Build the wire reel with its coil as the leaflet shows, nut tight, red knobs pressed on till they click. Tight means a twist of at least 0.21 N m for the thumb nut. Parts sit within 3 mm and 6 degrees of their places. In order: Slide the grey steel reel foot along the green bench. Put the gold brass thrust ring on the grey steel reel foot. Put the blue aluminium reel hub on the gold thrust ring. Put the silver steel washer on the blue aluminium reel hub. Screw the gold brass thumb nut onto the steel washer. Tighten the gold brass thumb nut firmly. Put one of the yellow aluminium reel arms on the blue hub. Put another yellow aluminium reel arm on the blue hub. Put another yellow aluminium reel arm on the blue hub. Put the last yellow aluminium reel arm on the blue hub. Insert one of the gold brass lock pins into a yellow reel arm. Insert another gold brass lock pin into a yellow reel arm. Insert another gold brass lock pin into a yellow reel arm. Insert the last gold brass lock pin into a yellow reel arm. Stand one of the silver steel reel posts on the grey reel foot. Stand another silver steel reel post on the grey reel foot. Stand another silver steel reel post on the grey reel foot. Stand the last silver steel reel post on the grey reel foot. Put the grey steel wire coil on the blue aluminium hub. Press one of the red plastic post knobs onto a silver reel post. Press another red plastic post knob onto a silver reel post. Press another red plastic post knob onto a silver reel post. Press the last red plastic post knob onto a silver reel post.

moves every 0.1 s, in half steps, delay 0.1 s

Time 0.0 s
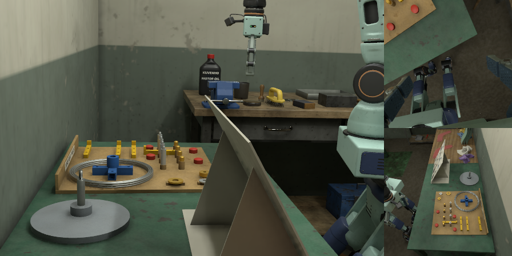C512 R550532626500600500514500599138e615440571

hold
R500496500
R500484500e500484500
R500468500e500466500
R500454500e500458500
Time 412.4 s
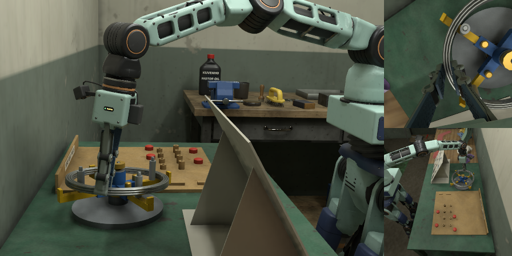C512 R459574465486599493511509599015e537485521

R501506498504500499500
R501508498504500499500
R503508499506500500500
R502508501506500500500
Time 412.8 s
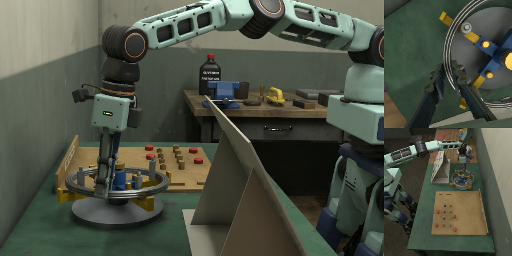C512 R459576464487599496511505599015e538489518

R500504500
R500504500502500501500
R500502500502502501500
R500504500502500501500
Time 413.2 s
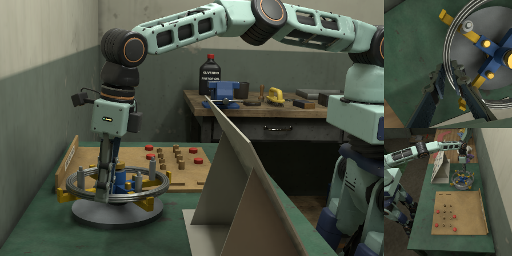C512 R459577464487599500511502599015e539492515

hold
R499502502
R499502502500502500500
hold
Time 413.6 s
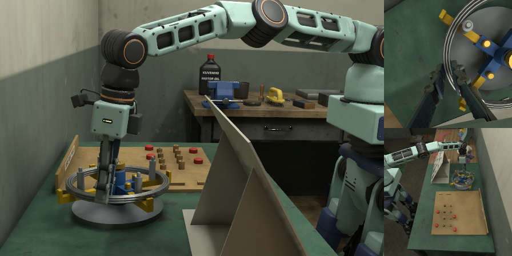C512 R459578464487599501511501599015e539493514

hold
R500502500500500500500
hold
hold
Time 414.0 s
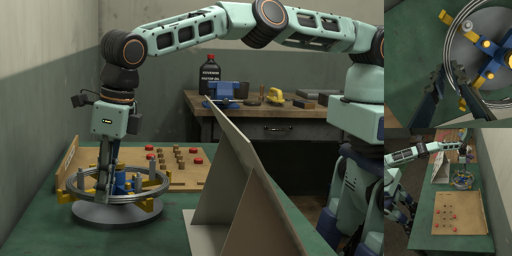C512 R459578464487599501511500599015e539494514

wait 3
R499500502500500500507
R499500502500500500514
R499500502500500500511
hold
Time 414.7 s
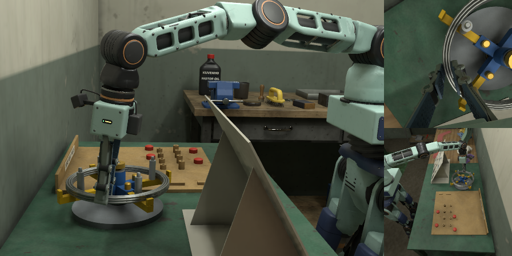C512 R459578464487599501511500599021e539494514

hold
hold
hold
R501492498
R503484499
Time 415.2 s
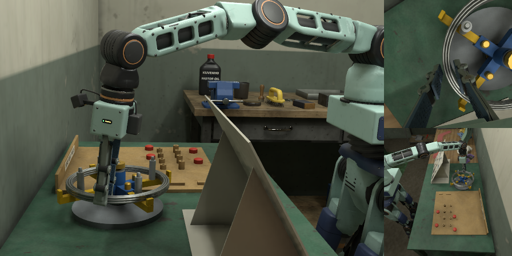C512 R459578464487599501511500599026e539494514

R504474499500500500504
R504468501
R503458499
R504454499
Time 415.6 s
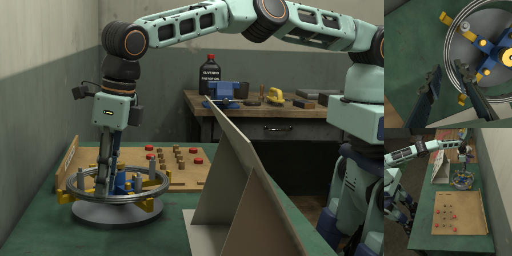C512 R460573464487599501511500599030e539489515

R506448502
R507448511
R505458527500496500500e497452539
R504472544499494502505
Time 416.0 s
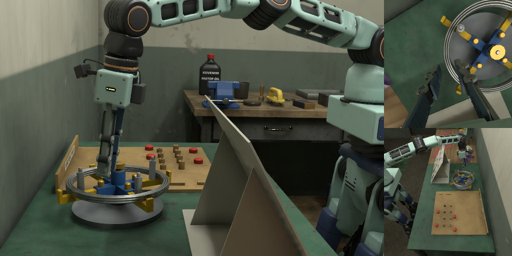C512 R461562465487599501511500599030e540482516

R504480556499494502500
R507484560501492503500
R506486555501492503500
R506488551499494502500
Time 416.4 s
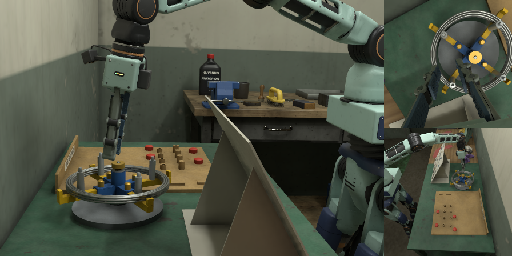C512 R462557476484599501506500600035e540469529

R503490541499496502500
R503492535500496500500
R502496526502496501503
R500498517
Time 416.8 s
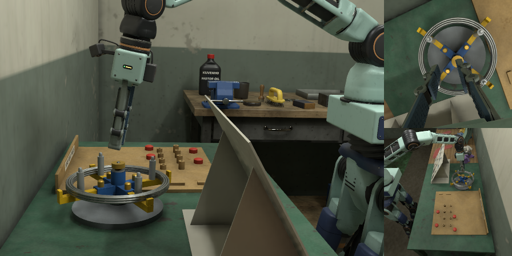C512 R463555486483598500502500600035e542461537

R501498511500500500497
hold
hold
hold
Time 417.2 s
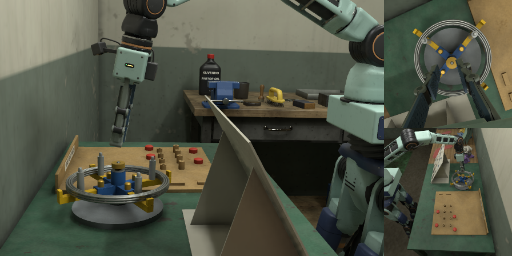C512 R463554488482598500501500600035e542460539

hold
hold
R502502507
R503502516500498500500
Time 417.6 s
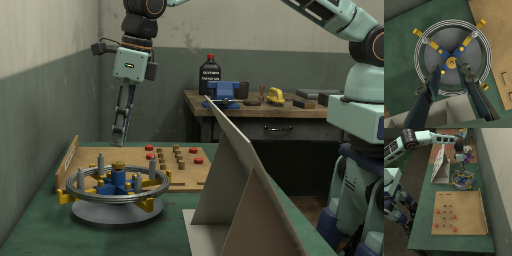C512 R463554488482598500501500600033e542460539

R502502526
R502500532500500500505
R505502540500498500500
R507504549e507482541
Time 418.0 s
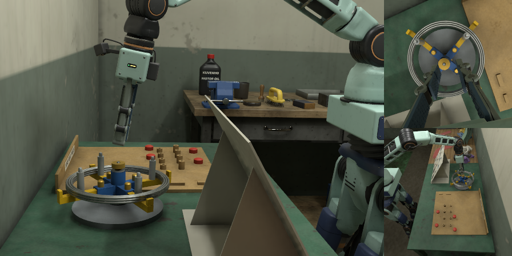C512 R464555494482598500500500600037e543458543

R507504560499498502497
R507506566
R507508572502498501500
R507506572502496501500
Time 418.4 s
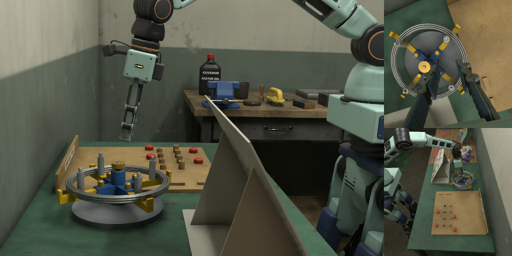C512 R465556507481598499499500600036e545453552

R508506575e517484550
R509504573499498502503
R508506575
R509508573500498500500
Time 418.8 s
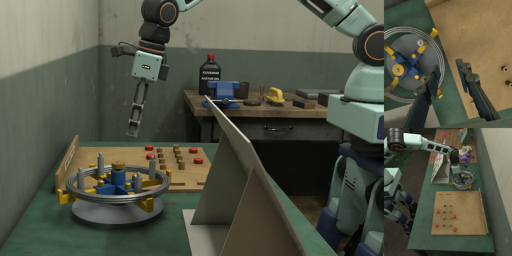C512 R467557523479598499496500600037e549449562

R509512571500498500500
R509516571500498500500
R509516571501498503500e515500543
R509518571501498503500
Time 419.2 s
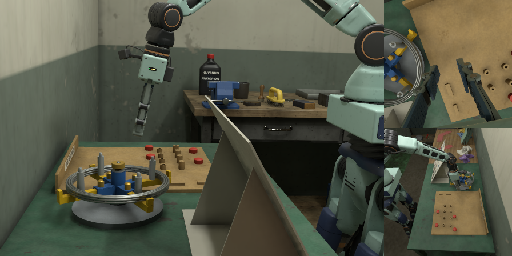C512 R469560539479598499495500600039e552447571

R510518569500498500500
R511518572500498500500
R511518572
R513516572500498500500
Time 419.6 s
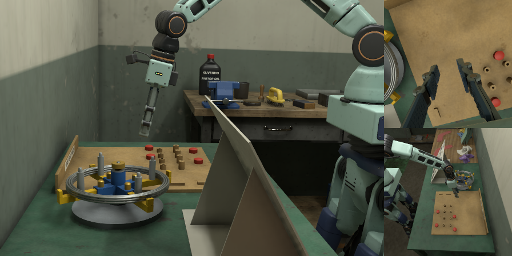C512 R471564554478598498493500600039e556448580

R512518570500498500500
R510518569499498502504
R511518572
R512518570502498501500
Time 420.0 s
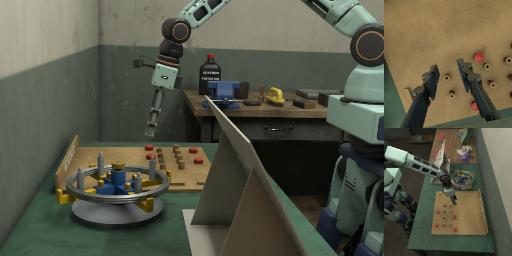C512 R474568570477597498492500600042e559449588

R508524562502498501497e510518539
R504530556
R501536545
R502536532
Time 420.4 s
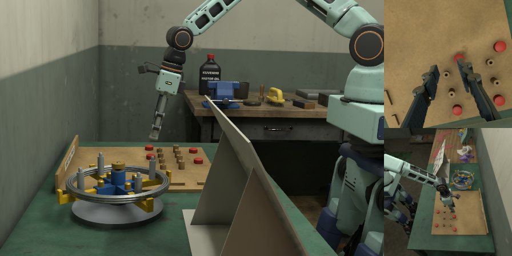C512 R475573582477597498491500600040e561452596

R500534523
R500530519
R500524513
R499516510
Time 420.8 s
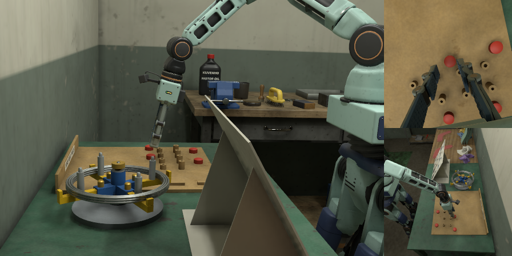C512 R475581588477597498491500600040e560457600

hold
R499502502
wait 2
R498504499
R498508499
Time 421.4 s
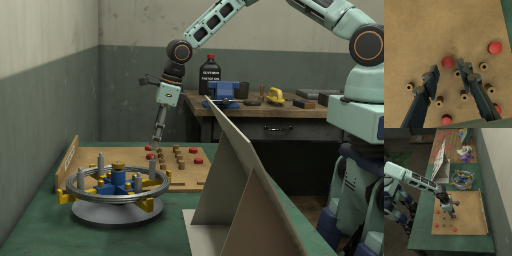C512 R475582589477597498491500600040e559458600

R496512499
R496514499
R496518499
R496522499
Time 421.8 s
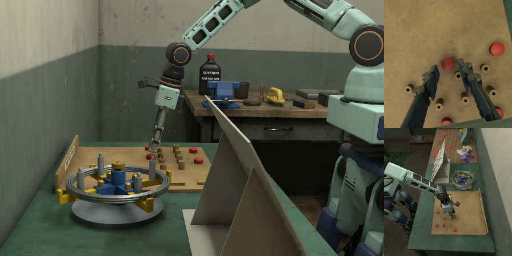C512 R474585589477597498491500600040e558460600

R496522499
R496518499499500502503
R496512499
R498508499
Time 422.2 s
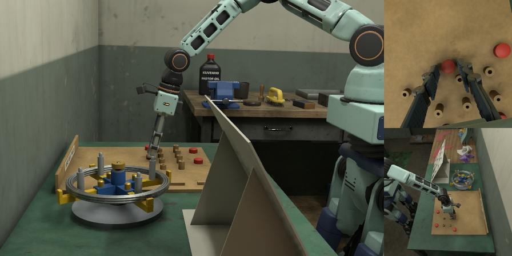C512 R474589589476597498491500600040e556463600

R498504499500500500495
hold
R500500500
R500500500500500500477
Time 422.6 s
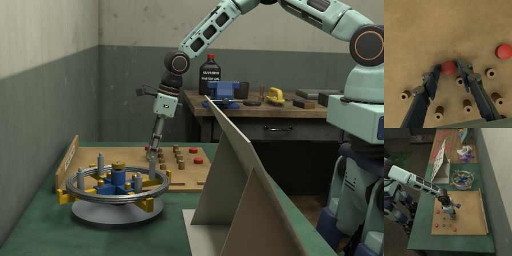C512 R473590589476597498491500600038e555464600

hold
hold
hold
hold
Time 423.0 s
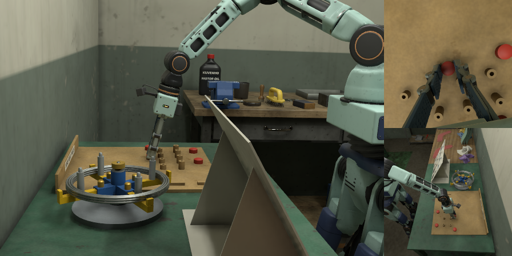C512 R473590589476597498491500600027e555464600

hold
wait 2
R500494500
R500486500
R500476500
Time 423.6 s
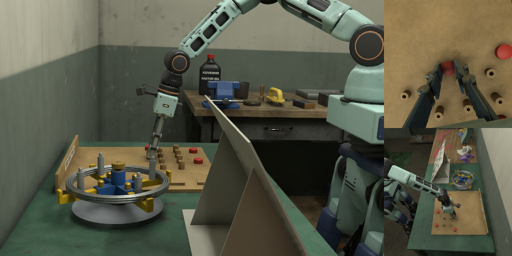C512 R473589589476597498491500600027e555463600

R500472500
R499464497
R497460490500498500500
R496460480
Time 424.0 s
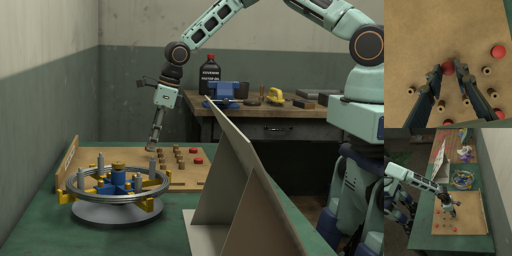C512 R473582588476597498491500600027e557460599

R492462468500498500500
R487464451501496498500
R485466440501494498500e493490478
R483466433500494500500
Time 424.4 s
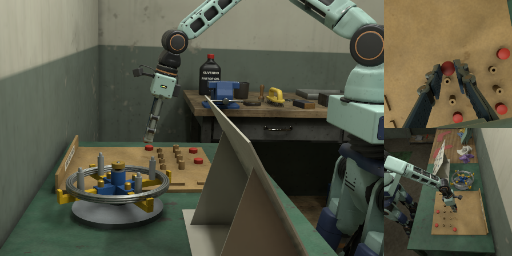C512 R471574580476597497488500599027e558455595

R482466437500494500500
R484466437498494499500
R482466435498494499500
R484468435500494500500
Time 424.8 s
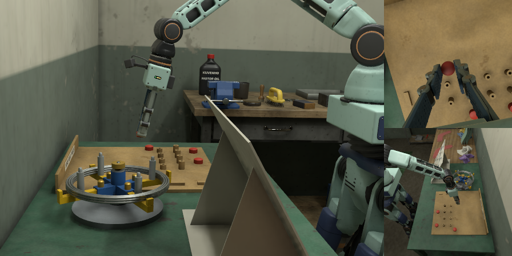C512 R467567566477597496484500599027e556453590

R484468435500494500500
R482470437499494502500
R482472435499494502500
R482480430500494500500
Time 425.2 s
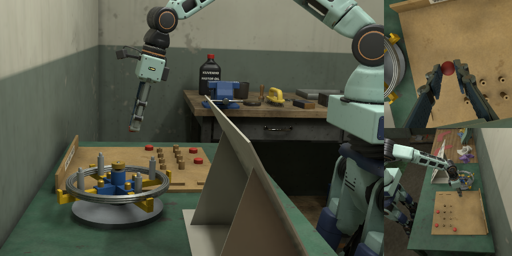C512 R464560552477597495479500598027e554451583

R484490429500494500500e479512469
R483496426500494500500
R480496428499496502500
R479496427499496502500
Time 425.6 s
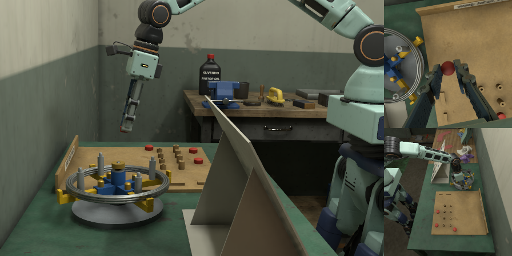C512 R460558536477597494475500597027e549453575

R480496428500494500500
R480496428500494500500
R480496428499494502500
R480496428499494502500
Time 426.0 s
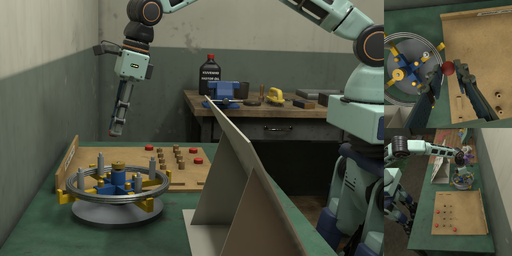C512 R455557520477597493471500596027e544457565

R482496428500494500500
R482496428500494500500e479532457
R483496426499496502500
R482496428499496502500
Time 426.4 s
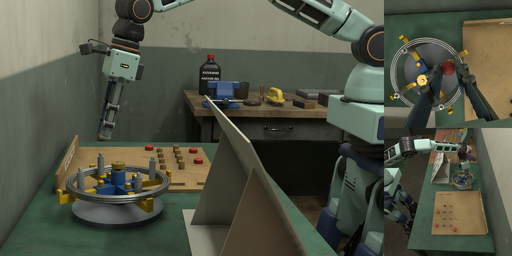C512 R452556504478597492467500594027e540463555

R484496429499494502500
R483498433499494502500
R485498440500496500500
R487500447500496500500
